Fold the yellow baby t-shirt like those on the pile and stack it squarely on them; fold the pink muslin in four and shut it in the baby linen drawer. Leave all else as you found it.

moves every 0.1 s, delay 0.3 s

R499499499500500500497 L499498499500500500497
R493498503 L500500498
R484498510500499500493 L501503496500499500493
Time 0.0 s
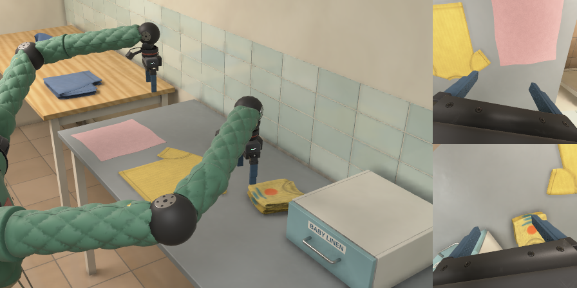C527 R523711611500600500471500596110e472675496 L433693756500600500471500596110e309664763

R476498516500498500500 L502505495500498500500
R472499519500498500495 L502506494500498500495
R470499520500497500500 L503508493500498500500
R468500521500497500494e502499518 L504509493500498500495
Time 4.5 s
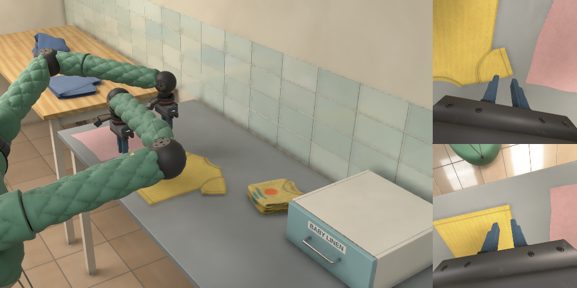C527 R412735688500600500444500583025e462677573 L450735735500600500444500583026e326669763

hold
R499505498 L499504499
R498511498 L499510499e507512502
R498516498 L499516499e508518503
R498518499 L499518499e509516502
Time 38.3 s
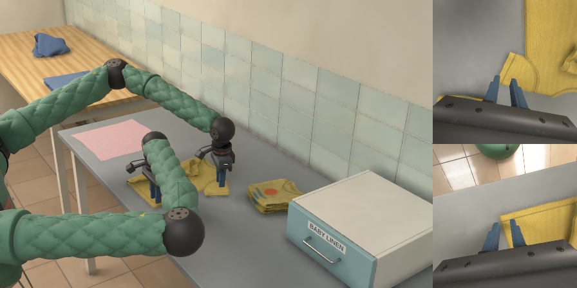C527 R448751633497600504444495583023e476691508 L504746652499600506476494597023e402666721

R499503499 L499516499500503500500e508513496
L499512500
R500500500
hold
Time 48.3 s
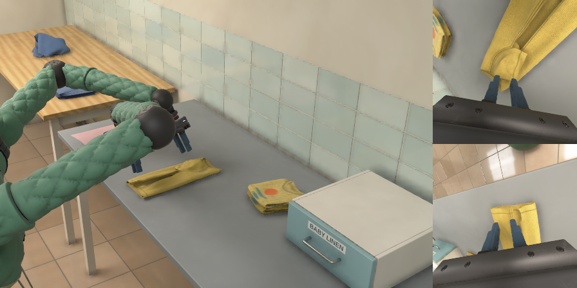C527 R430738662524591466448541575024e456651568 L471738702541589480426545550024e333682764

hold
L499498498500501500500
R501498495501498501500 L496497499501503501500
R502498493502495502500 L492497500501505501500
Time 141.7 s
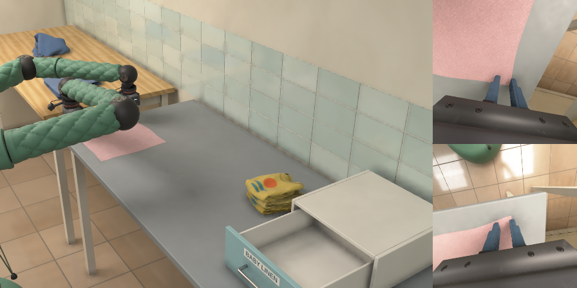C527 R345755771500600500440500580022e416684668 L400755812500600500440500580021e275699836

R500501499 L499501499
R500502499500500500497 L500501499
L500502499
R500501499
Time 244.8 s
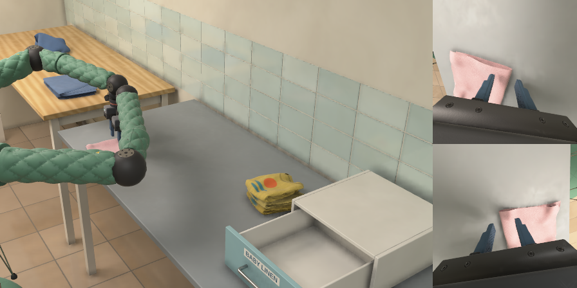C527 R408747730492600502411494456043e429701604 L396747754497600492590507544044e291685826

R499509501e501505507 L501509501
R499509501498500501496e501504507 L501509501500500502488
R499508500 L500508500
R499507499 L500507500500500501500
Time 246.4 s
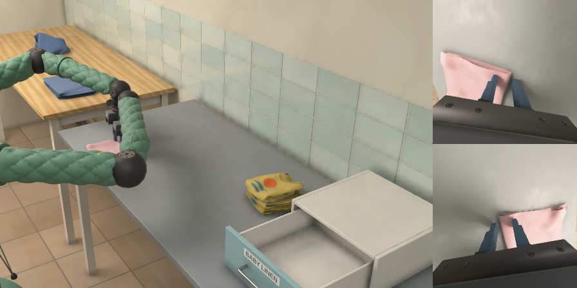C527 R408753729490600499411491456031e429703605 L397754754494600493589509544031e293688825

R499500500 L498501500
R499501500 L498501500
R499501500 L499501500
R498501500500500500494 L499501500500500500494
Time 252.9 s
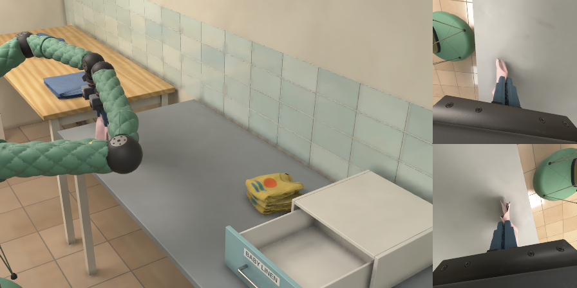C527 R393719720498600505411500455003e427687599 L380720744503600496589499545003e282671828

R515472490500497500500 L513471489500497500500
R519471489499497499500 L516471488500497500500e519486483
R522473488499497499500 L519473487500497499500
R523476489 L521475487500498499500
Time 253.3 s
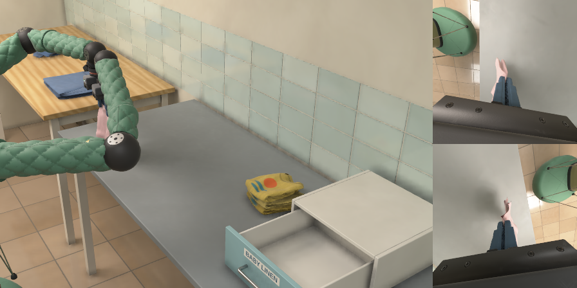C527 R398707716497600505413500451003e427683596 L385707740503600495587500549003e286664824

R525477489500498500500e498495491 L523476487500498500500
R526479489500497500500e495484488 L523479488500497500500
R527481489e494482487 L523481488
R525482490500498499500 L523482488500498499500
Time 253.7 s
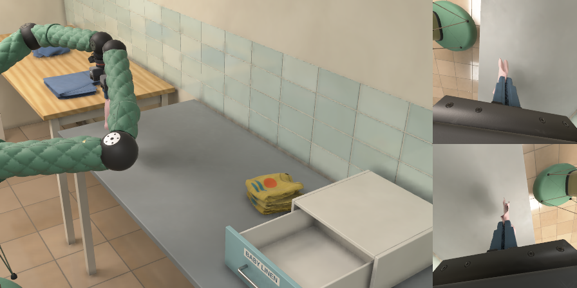C527 R408696712497600504415500448003e425680592 L394697735503600495585500552003e293658817

R525485491500498499500 L523484490
R524487492 L522487491501498500500
R521489493500499499500e498495496 L519489492
R512492495e498493498 L511492495500499499500
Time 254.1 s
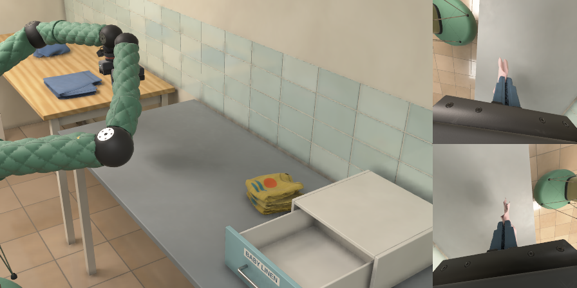C527 R419689707497600504417500445003e423674586 L404689730503600495583500555003e302654809

hold
hold
L498499501
hold
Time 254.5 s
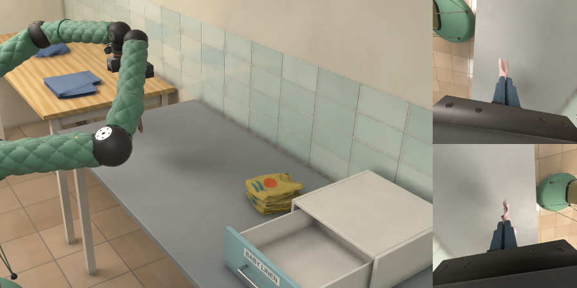C527 R427686704497600505417500444003e422672584 L412686727503600496583499556003e308652802

hold
hold
hold
hold
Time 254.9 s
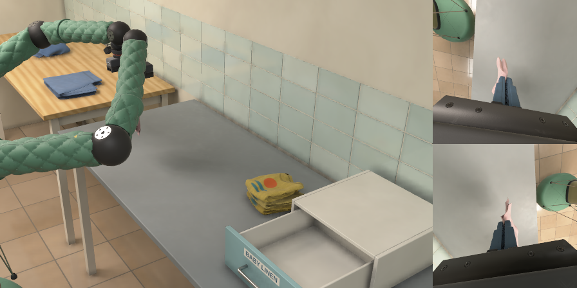C527 R427686705498600504417501444003e422672583 L412686727504600496583499556003e308652803

hold
hold
hold
hold
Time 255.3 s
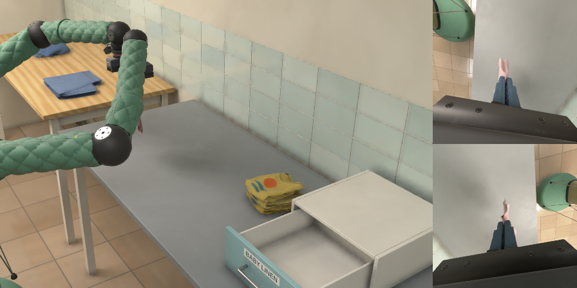C527 R427686705498600504417501444003e422672583 L411686727504600496583499556003e308652803

B500499500
B500497500
B500494500
B500490500
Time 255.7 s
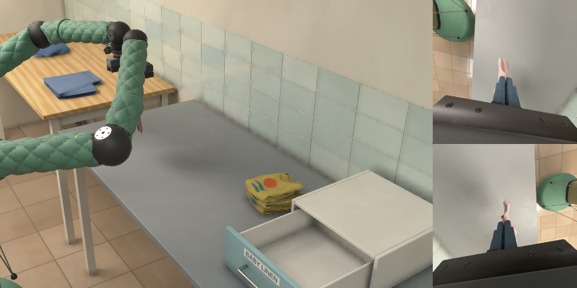C527 R427686705498600504417501444003e422672583 L412686727504600496583499556003e308652803

B499486500
B499482500
B499478500
B499475500
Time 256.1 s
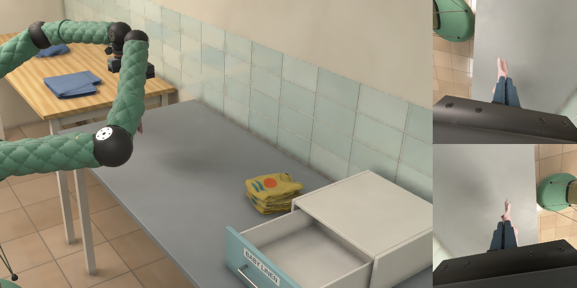C527 R429686702498600504417501444003e423672581 L413686725504600496583499556003e310652800

B499472500
B499469500
B499466500
B499462500
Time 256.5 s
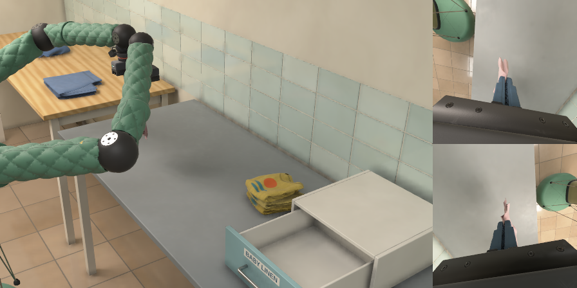C527 R434686694498600504417501444003e428672574 L419686716504600496583499556003e315652793

B499460499
B499457499
B498454500
B498452500
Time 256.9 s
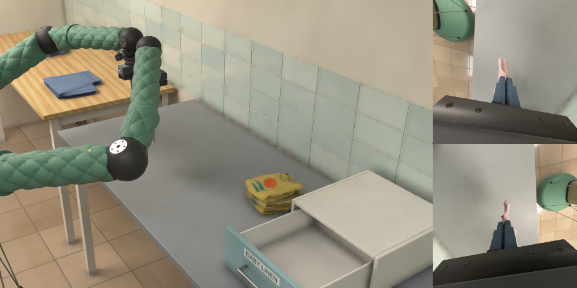C527 R443686682498600504417501444003e436672562 L427686704504600496583499556003e323652781

B498450500
B498448500
B498446500
B498444500
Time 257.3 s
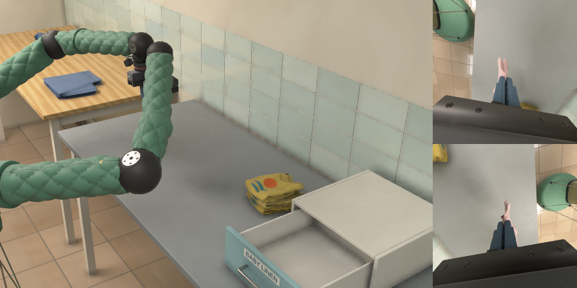C527 R454686665498600504417501444003e447672546 L438686688504600496583499556003e334652766

B498443500
B498442499
B498441499
B498440500
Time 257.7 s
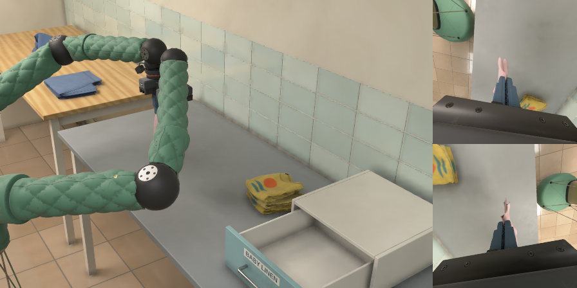C527 R467686647498600504417501444003e460672528 L451686669504600496583499556003e346652747

B498439500
B498437500
B498439500
B498437500
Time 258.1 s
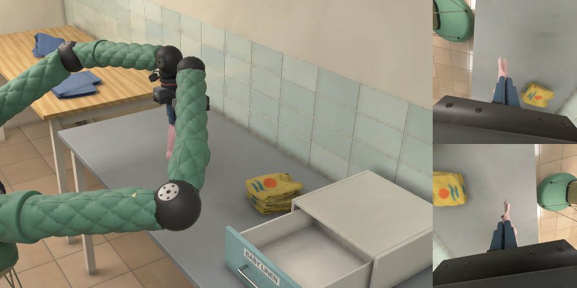C527 R481686626498600504417501444003e474672507 L465686648504600496583499556003e360652726

B498439499
B498440499
B498439500
B498441500
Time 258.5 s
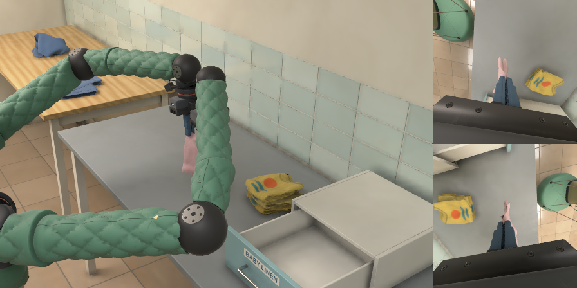C527 R496686604498600505417501444003e489672485 L481686626504600496583499556003e375652704

B498440500
B498442500
B498443500
B498445500
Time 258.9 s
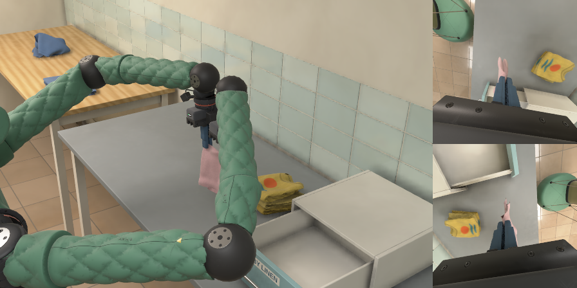C527 R510686583498600504417501444003e503672464 L495686605504600496583499556003e390652684

B498448500
B498451499
B499452499
B499454500
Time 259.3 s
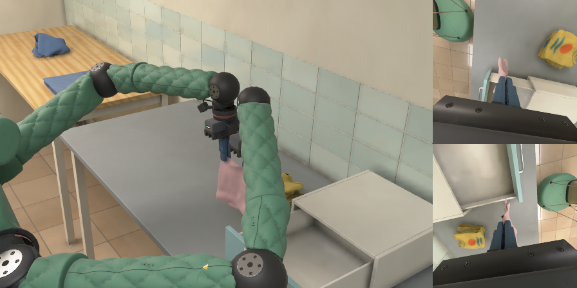C527 R524686563498600505417501444003e517672444 L508686586504600496583499556003e403652664

B498456500
B498460500
B499462500
B499466500
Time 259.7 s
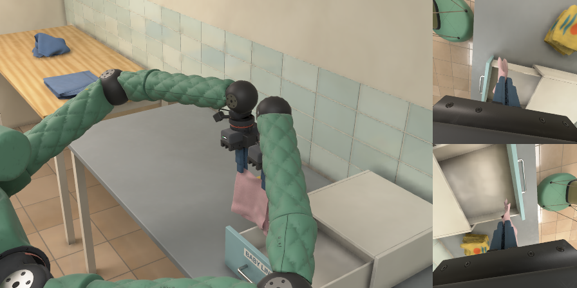C527 R535686547498600504417501444003e528671428 L520686569504600496583499556003e415652647

B499468500
B499473500
B499475500
B499479500
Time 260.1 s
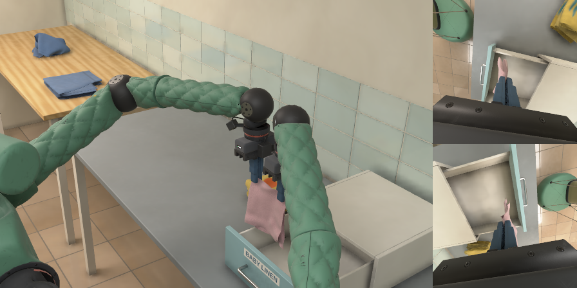C527 R544686534498600504417501444003e537671414 L528686556504600496583499556003e424652634

B500482500
B500486500
B500490500
B500493500
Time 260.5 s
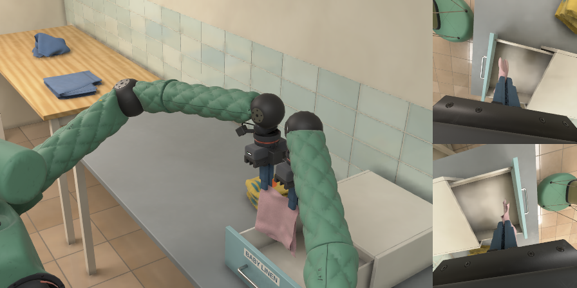C527 R549686525498600504417501444003e543671405 L534686548504600496583499556003e430652625

hold
hold
hold
hold
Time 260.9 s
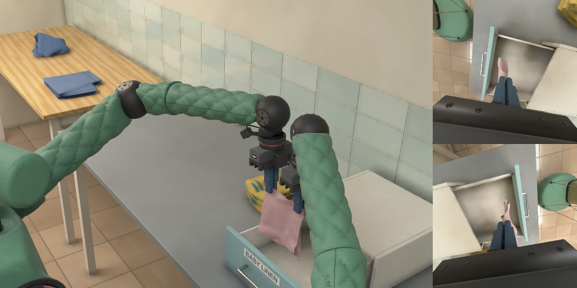C527 R552686522498600504417501444003e546671402 L536686545504600496583499556003e433652621

hold
hold
R498503499 L498504499
R496509498 L496509498
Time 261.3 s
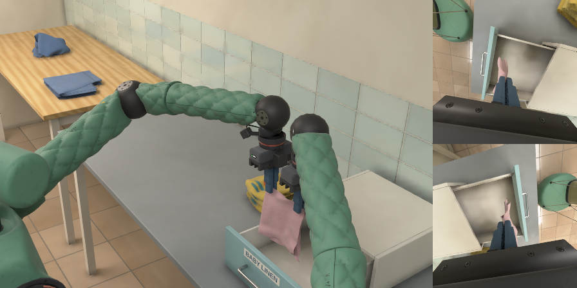C527 R551686522498600504417501444003e546672401 L536686545504600496583499556003e433652621

R496513497 L496513497
R496513497 L496513497
R496515496 L496515497
R496517496 L496516497
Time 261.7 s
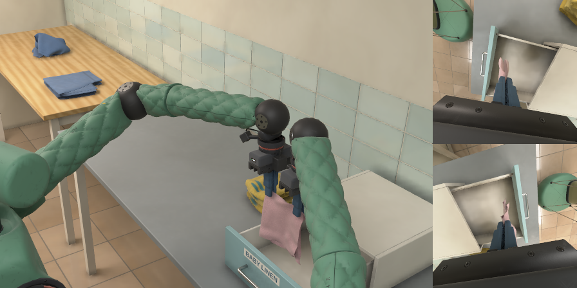C527 R551689522498600504417501444003e546673400 L536689544504600496583499556003e433653621

R496518497 L496518497e506512500
R496518498 L497519498e505512501
R496520498500500501500 L497520499e506513501
R498522499 L497522499e506514501
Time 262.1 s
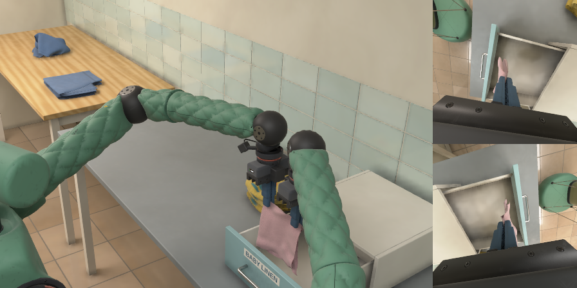C527 R550696520498600505417501444003e546676398 L535696543504600496583499556003e434656623

R499523499500500500500 L498522500
R498524500500500499500e501510498 L498523500
R498523501501500498500 L499524500501500499500
R499522501501500498500 L499523501
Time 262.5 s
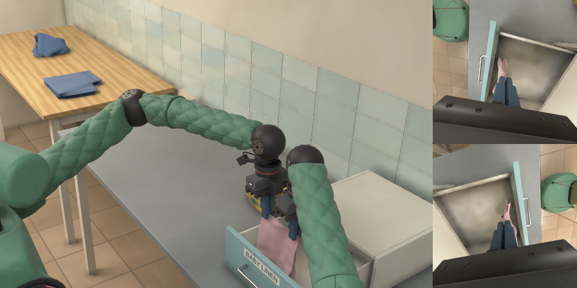C527 R549705520497600504417500444003e546680395 L534705542504600496583499556003e434660624

R503523503502500497500 L503523503502500498500
R508522506502500497500 L508522506502500497500
R511520508502500497500 L511521508502500496500e506512499
R513520509502500497500 L512520510502500496500e505510499
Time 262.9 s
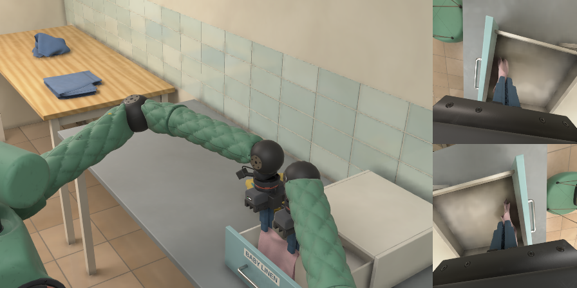C527 R550716520499600506417502444003e546684393 L534716542505600497583498556003e435665625

R513518509503500496500 L512518510502500496500
R513517510503500496500 L513517510502500497500
R513517510502500496500 L514517510502500497500
R514516510502500496500 L514516511502500496500
